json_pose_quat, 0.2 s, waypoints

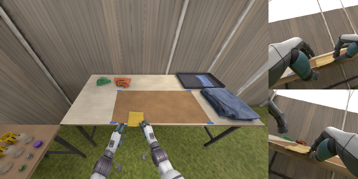R 481 -61 816, 75 37 -54, 59 0 81, 0, tips 21 48 155, 30 66 156, 5 67 156. L 422 77 833, 72 -40 -57, -62 0 -79, 62, tips 21 -17 153, 30 -99 155, 6 -99 154. Base. Head 0 42. Camera 117 0 1552, 74 0 -67, 0 -100 0
{"right": {"position": [0.481, -0.061, 0.816], "rotation": [0.196, 0.556, 0.680, 0.436], "gripper": 0.000, "thumb": [0.021, 0.048, 0.155], "index": [0.030, 0.066, 0.156], "middle": [0.005, 0.067, 0.156]}, "left": {"position": [0.422, 0.077, 0.833], "rotation": [0.171, -0.558, 0.688, -0.433], "gripper": 0.062, "thumb": [0.021, -0.017, 0.153], "index": [0.030, -0.099, 0.155], "middle": [0.006, -0.099, 0.154]}, "base": [0.000, 0.000, 0.000], "head": [-0.001, 0.732]}

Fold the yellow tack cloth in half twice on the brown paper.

{"right": {"position": [0.482, -0.061, 0.819], "rotation": [0.192, 0.559, 0.681, 0.432], "thumb": [0.025, 0.079, 0.142], "index": [0.029, 0.045, 0.147], "middle": [0.006, 0.056, 0.150]}, "left": {"position": [0.423, 0.077, 0.833], "thumb": [0.022, -0.017, 0.153]}, "head": [-0.001, 0.731]}
